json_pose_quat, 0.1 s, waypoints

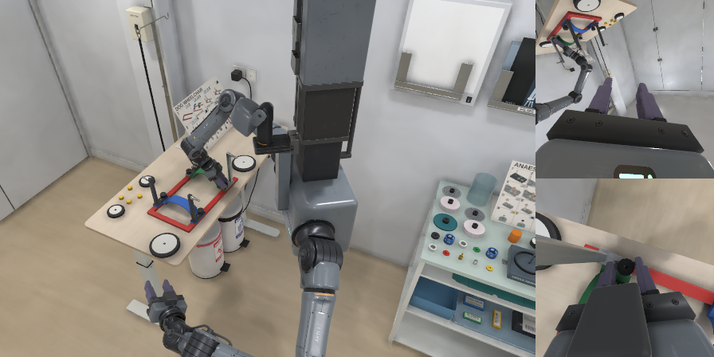R 289 -549 936, -49 6 -87, 13 99 0, 37. L 514 199 1219, 37 -92 -16, 85 26 45, 44. Base. Camera 284 913 2228, -11 -74 -66, -99 15 -1
{"right": {"position": [0.289, -0.549, 0.936], "rotation": [0.257, -0.063, -0.964, -0.016], "gripper": 0.037}, "left": {"position": [0.514, 0.199, 1.219], "rotation": [0.607, 0.564, 0.513, -0.226], "gripper": 0.044}, "base": [0.000, 0.000, 0.000]}

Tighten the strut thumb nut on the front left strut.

{"right": {"position": [0.292, -0.548, 0.936], "rotation": [0.249, 0.255, -0.932, 0.068]}, "left": {"position": [0.515, 0.200, 1.220], "rotation": [0.605, 0.564, 0.514, -0.227]}, "base": [0.000, 0.000, -0.001]}
